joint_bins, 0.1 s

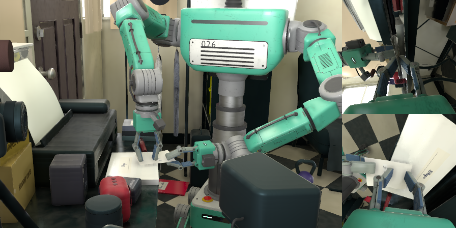R joints 108 -1 34 67 -41 -53 4, 604 -97 31, 0 0 -100, 60 -80 0, 30. L joints 67 22 68 87 -72 35 -119, 570 -43 19, 59 -80 -3, -9 -3 -100, 3. Torso joints 230. Base. Camera 1575 359 448, -90 -36 -26, -37 93 1

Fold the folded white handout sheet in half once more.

128 128 128 128 128 128 128 65 127 128 128 127 126 129 130 0 128 128 128 128
